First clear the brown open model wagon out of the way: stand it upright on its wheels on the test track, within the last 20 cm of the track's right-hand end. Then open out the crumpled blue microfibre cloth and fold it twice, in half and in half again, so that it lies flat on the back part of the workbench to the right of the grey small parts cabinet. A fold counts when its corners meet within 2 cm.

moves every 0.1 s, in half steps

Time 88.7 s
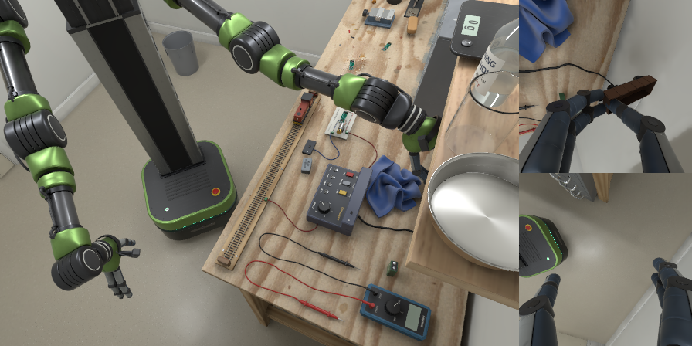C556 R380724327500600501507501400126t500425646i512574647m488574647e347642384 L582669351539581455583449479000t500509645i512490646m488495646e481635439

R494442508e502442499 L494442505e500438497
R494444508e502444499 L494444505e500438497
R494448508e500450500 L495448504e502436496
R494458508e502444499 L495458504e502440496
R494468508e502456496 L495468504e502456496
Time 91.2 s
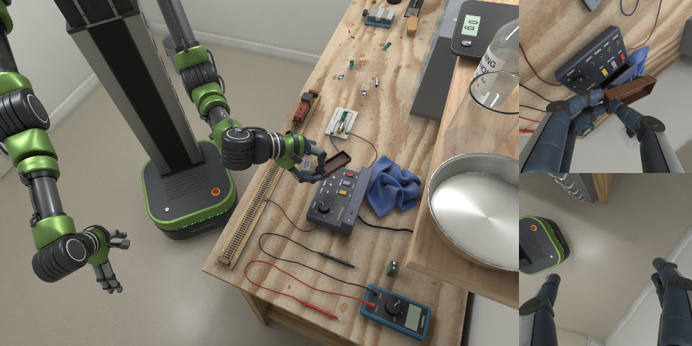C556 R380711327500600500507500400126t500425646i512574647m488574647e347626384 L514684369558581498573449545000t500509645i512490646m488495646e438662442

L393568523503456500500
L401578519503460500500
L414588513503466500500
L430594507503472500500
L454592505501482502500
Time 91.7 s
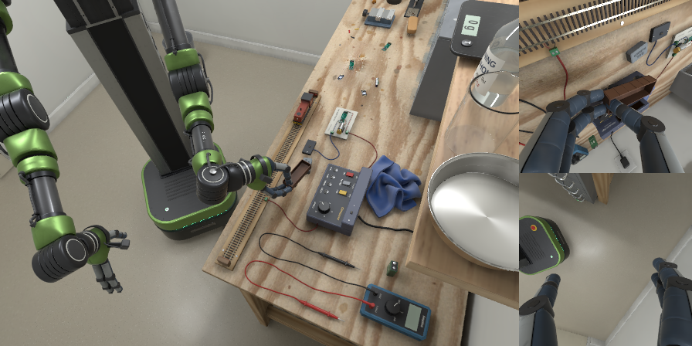C556 R380710327500600500507500400126t500425646i512574647m488574647e347626384 L494703372557581515558448562000t500509645i512490646m488495646e431660438

L475586505
L490568503
L495550504
L497530503
L498518504
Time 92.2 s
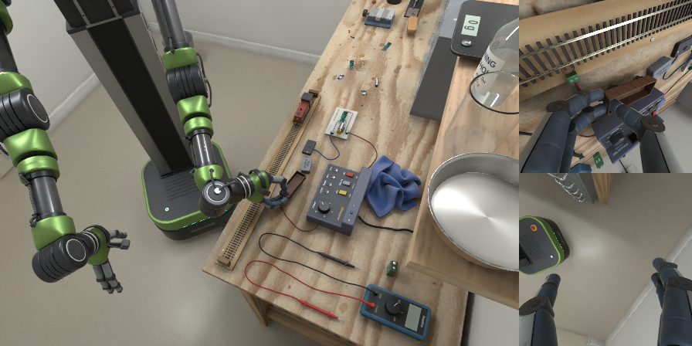C556 R380710327500600500507500400126t500425646i512574647m488574647e347626384 L492716372556581516557448564000t500509645i512490646m488495646e431657434

L500508503
L500502503
hold
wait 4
L501498502
hold
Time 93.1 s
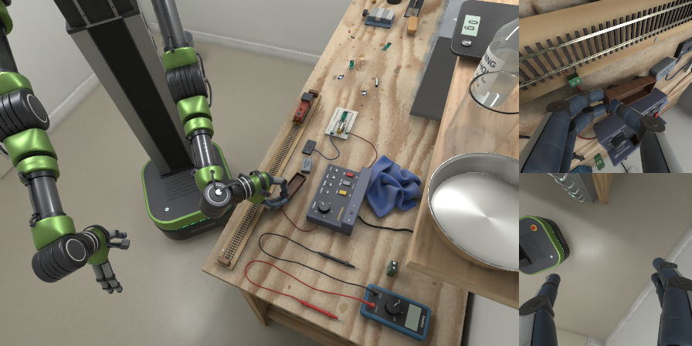C556 R380710327500600500507500400126t500425646i512574647m488574647e347626384 L493717372556581516557448564000t500509645i512490646m488495646e431656433

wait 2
Lm500509496
Lt500492496i500506497m500505497
Lt500501499i500500499m500497499
Lt500506500i500496500m500491500
Lt500507501i500495501m500490501
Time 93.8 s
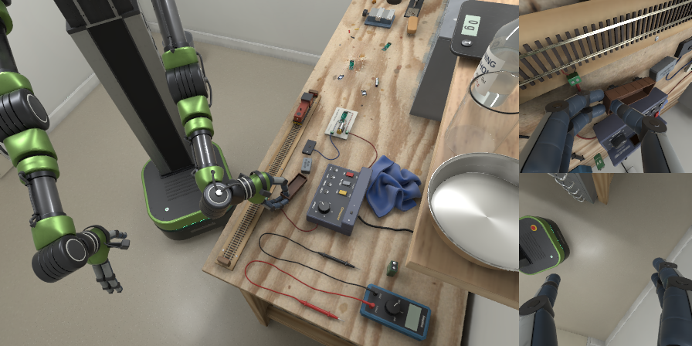C556 R380710327500600500507500400126t500425646i512574647m488574647e347626384 L493717372556581516557448564004t500511645i512489645m488492646e431656433

Lt500507501i500495501m500491501
Lt500503500i500495501m500496500
Lt500501500i500496501m500499500
R497496508 Lt500499500
hold
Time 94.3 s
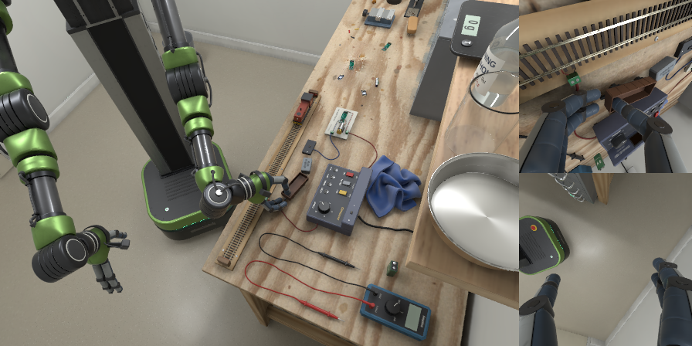C556 R380710327500600500507500400126t500425646i512574647m488574647e347626384 L493717372556581516557448564015t500517645i512485646m488484647e431656433

Li500498501
hold
hold
hold
L501476504i500499500
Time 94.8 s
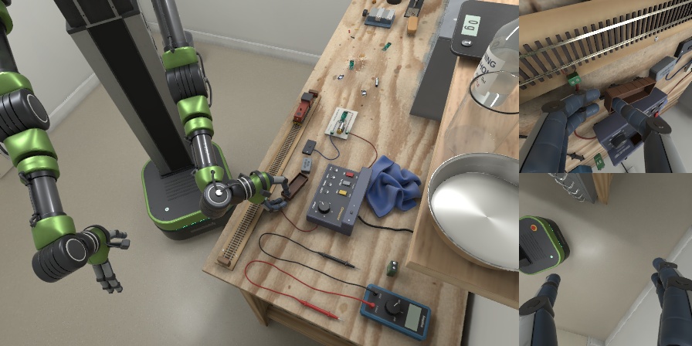C556 R380710327500600500507500400126t500425646i512574647m488574647e347626384 L493717372556581516557448564015t500516645i512484647m488484647e431656433

L500454506500502500500t500504500i500495500m500496500
L502450509504512505500t500513500i500487500m500488500
L503458513508526509500t500518500i500483499m500482500
L506468516510534512500t500515500
L507472518512538514500
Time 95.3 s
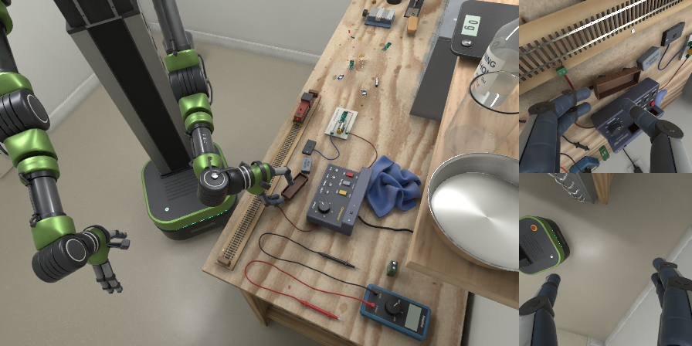C556 R380710327500600500507500400126t500425646i512574647m488574647e347626384 L493709373553584512567449554045t500532646i512469647m488470647e430664441

L509478516510538515500i500497500
L509482516510538515500
L507486515512538514500
L508490512512540514500
L509494511512540514500
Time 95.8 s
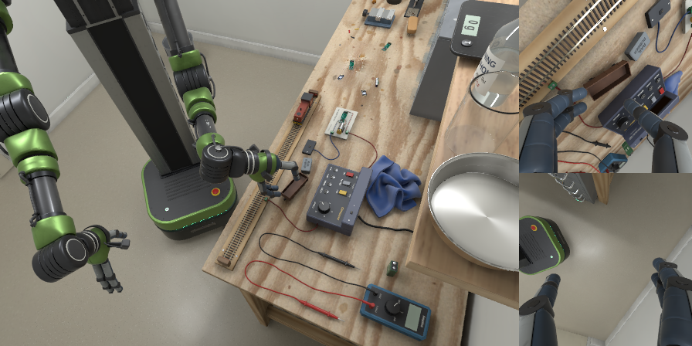C556 R380710327500600500507500400126t500425646i512574647m488574647e347626384 L495705376545589505585455526052t500535646i512466646m488466647e429671452

L509498511510538515500
L509500511510538515500
L509498511510538515500
L509498511510540515500
L508498509510540515500
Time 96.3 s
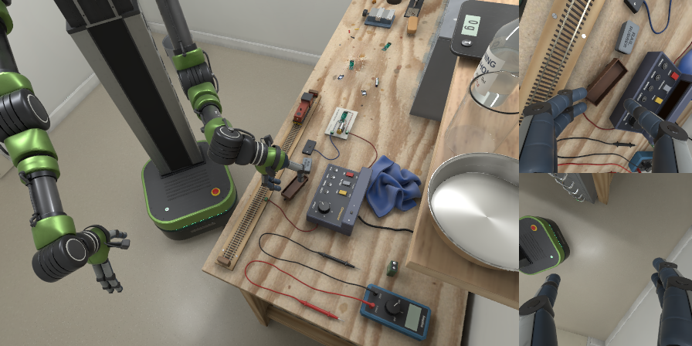C556 R380710327500600500507500400126t500425646i512574647m488574647e347626384 L497705378535594500594465494052t500535646i512466646m488466647e430674458

L508498509510538515500
L508500509510538515500
L509498508510538515500
L509498508510538515500
L509498508510538515500
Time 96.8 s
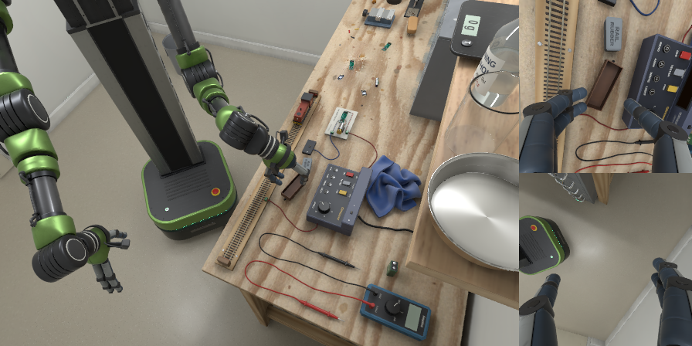C556 R380710327500600500507500400126t500425646i512574647m488574647e347626384 L499706379523597500591478464052t500535646i512466646m488466647e433675462

L509498511510538515500
L508498509510540515500
L508498509510538515500
L505498506508526509500
L503498503504512505500
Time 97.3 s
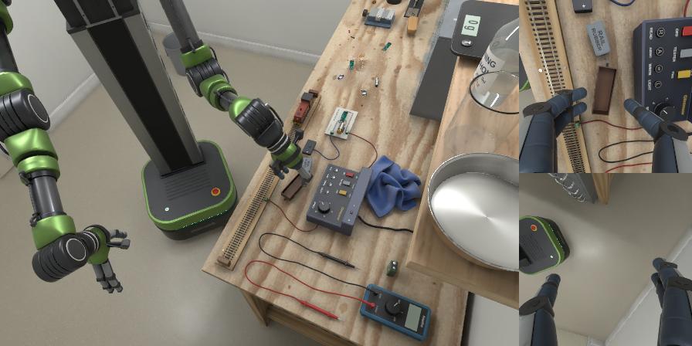C556 R380710327500600500507500400126t500425646i512574647m488574647e347626384 L501706381513599503578492438052t500535646i512466646m488466647e437675462

hold
hold
L497498503
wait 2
L497500503
L496500501
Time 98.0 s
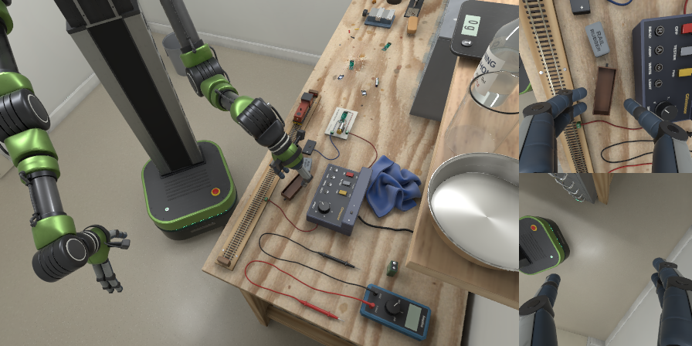C556 R380710327500600500507500400126t500425646i512574647m488574647e347626384 L501706381512599503577492437052t500535646i512466646m488466647e437675462

hold
hold
hold
L500526503500504500500
L501552502500506500500
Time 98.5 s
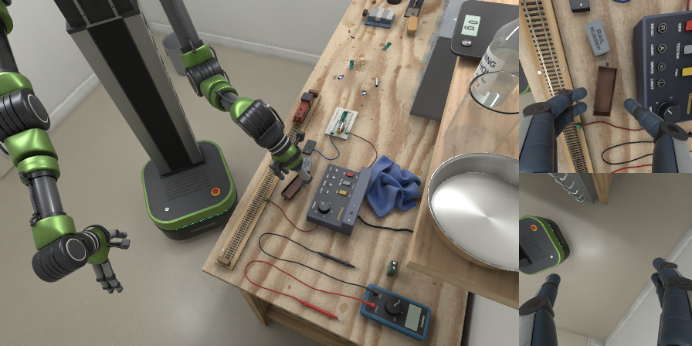C556 R380710327500600500507500400126t500425646i512574647m488574647e347626384 L501709381512599503577493436052t500535646i512466646m488466647e437675462

L500562503500506500500
L501550502
L498530501
hold
hold
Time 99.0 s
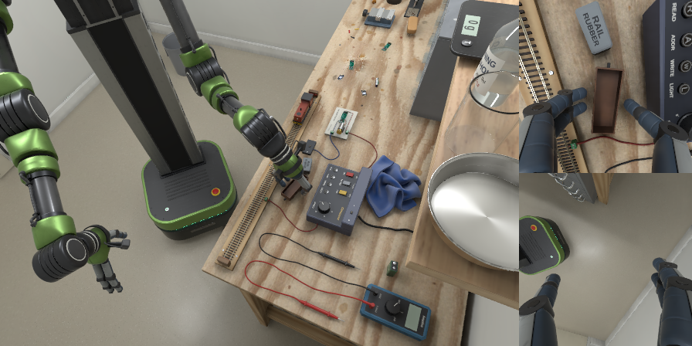C556 R380710327500600500507500400126t500425646i512574647m488574647e347626384 L501717381512599503575493435052t500535646i512466646m488466647e436676464

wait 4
L501498502
hold
hold
hold
Lt500496500i500504500m500504500
Lt500488500i500512500m500512500
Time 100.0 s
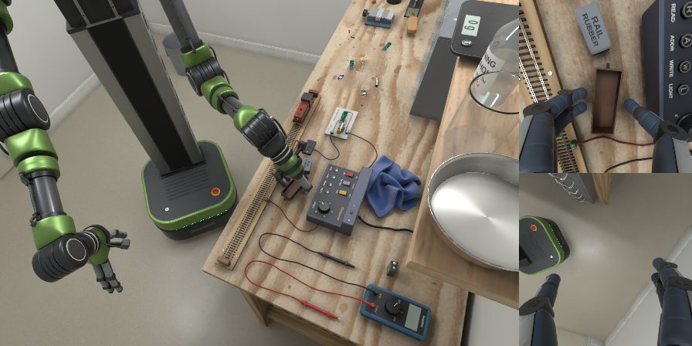C556 R380710327500600500507500400126t500425646i512574647m488574647e347626384 L501717381512599503575493435051t500534646i512466647m488467647e436676464

Lt500488500i500512500m500512500
Lt500488500i500512500m500512500
Lt500497499i500502499m500502499
Lt500495498i500503499m500504499
Lt500493497i500505498m500505498
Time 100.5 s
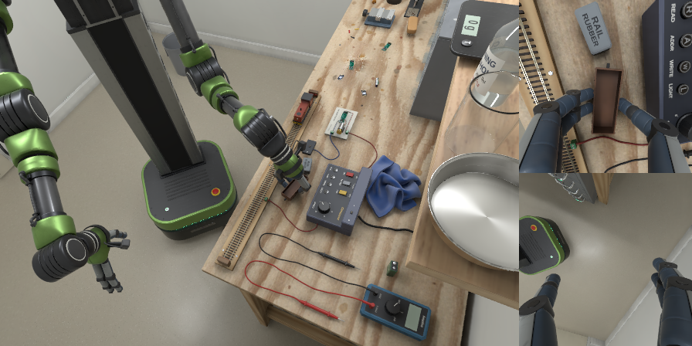C556 R380710327500600500507500400126t500425646i512574647m488574647e347626384 L501717381512599503575493435031t500524645i512476646m488476647e436676464

hold
Li500506498m500507498
hold
hold
L492470497i500506499
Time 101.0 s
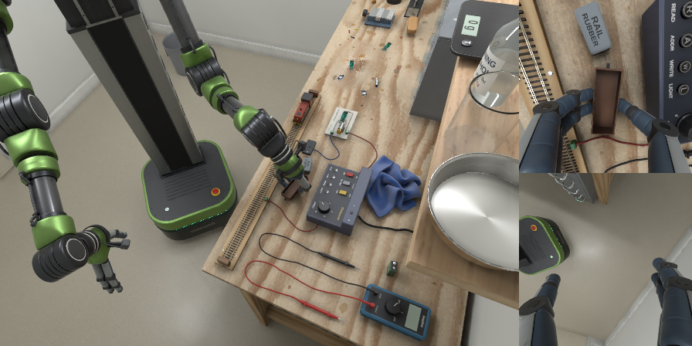C556 R380710327500600500507500400126t500425646i512574647m488574647e347626384 L501717381512599503575493435029t500523645i512477646m488477646e436676464

L482444491
L461432473498494501500
L440442457498486501500
L418456438498482501500
L409468430500480503500
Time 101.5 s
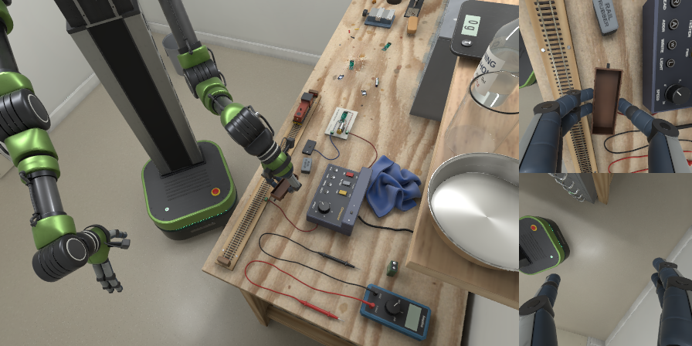C556 R380710327500600500507500400126t500425646i512574647m488574647e347626384 L492706374512599503580492440029t500523645i512477646m488477646e435674458

L404480424500480503500
L404492424500482503500
L405502423498484501500
L408510423498486501500
L422518433498488501500
